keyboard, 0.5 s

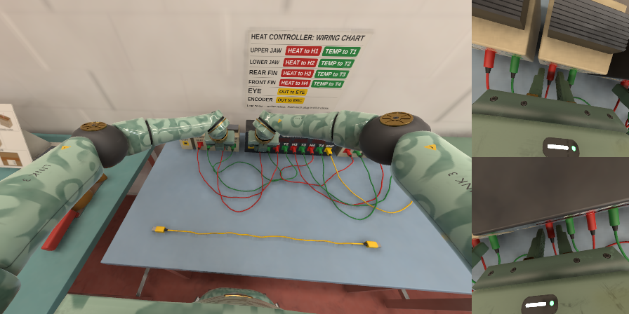R 106 484 501, 3 91 42, 100 0 -7, 23. L -57 485 510, 4 90 43, 100 -1 -6, 23. Base. Camera 535, 0 73 68, 100 0 0

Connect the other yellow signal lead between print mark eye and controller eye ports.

R> d30 r46 s49 e8 z5 L> a17 r47 s43 q9 z5
